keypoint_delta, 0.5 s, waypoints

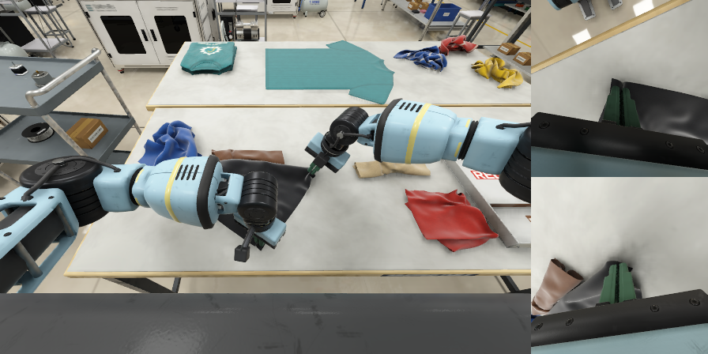R 153 511 431, -22 96 17, 77 28 -57, 3. L -13 526 203, 0 100 0, -82 0 57, 3. Base. Head 0 52. Camera 1359, 0 79 62, 100 0 0

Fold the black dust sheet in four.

R502461497496501491502502484 L491453505499500494505499486 B500500500 E500500
